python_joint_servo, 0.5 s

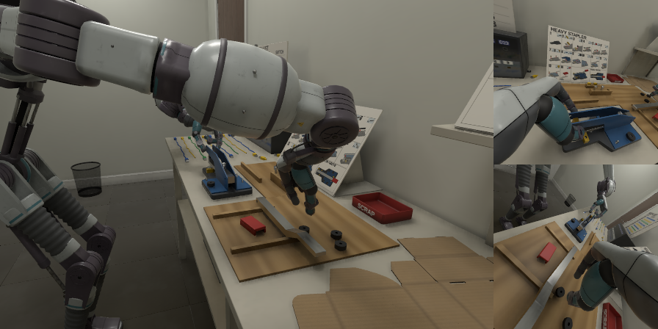R joints 106 60 -98 62 135 -77 -123, 756 -506 87, 24 10 -97, -31 95 2, 19, tips 22 30 153, 23 84 154, 9 54 93. L joints 84 54 -92 135 8 -54 128, 560 -3 103, 11 -69 -71, -99 -16 0, 17, tips 21 -32 153, 23 -84 155, 9 -54 93. Torso joints 465. Camera 534 -1143 385, 14 95 -30, 99 -14 0
right.servo_j([1.849, 1.047, -1.712, 1.079, 2.362, -1.339, -2.138])
right.gripper.move(0.019)
right.move_thumb(0.022, 0.030, 0.153)
right.move_index(0.023, 0.084, 0.154)
right.move_middle(0.009, 0.054, 0.093)
left.servo_j([1.469, 0.939, -1.605, 2.351, 0.136, -0.939, 2.232])
left.gripper.move(0.017)
left.move_thumb(0.021, -0.032, 0.153)
left.move_index(0.023, -0.084, 0.155)
left.move_middle(0.009, -0.054, 0.093)
torso.move(0.465)

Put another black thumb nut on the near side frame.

right.servo_j([1.794, 1.002, -1.715, 1.005, 2.365, -1.336, -2.210])
right.move_thumb(0.022, 0.031, 0.153)
right.move_index(0.023, 0.086, 0.154)
right.move_middle(0.008, 0.054, 0.093)
left.servo_j([1.462, 0.939, -1.608, 2.345, 0.130, -0.932, 2.235])
left.move_thumb(0.021, -0.031, 0.153)
left.move_index(0.022, -0.084, 0.155)
left.move_middle(0.009, -0.055, 0.093)
torso.move(0.468)
